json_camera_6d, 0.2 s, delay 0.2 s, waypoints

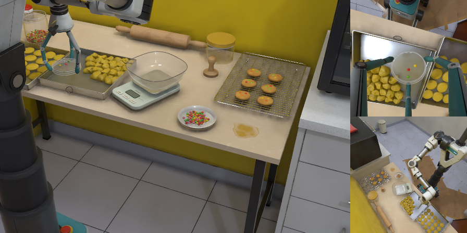R -392 -184 1607, -3 81 58, -79 -37 49, 98, tips 0 -55 199, 48 28 200, -49 28 199. Base. Camera 1608, 2 -81 -58
{"arm": {"position": [-0.392, -0.184, 1.607], "rotation": [-0.613, 0.443, -0.654, -0.789, -0.374, 0.487], "gripper": 0.098, "thumb": [0.000, -0.055, 0.199], "index": [0.048, 0.028, 0.200], "middle": [-0.049, 0.028, 0.199]}, "base": [0.000, 0.000, 0.000]}

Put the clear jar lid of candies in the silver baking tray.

{"arm": {"position": [-0.397, -0.181, 1.614], "rotation": [-0.612, 0.446, -0.653, -0.791, -0.375, 0.484], "gripper": 0.082, "thumb": [0.000, -0.048, 0.199], "index": [0.039, 0.023, 0.199], "middle": [-0.039, 0.023, 0.199]}, "base": [0.000, 0.000, 0.000]}
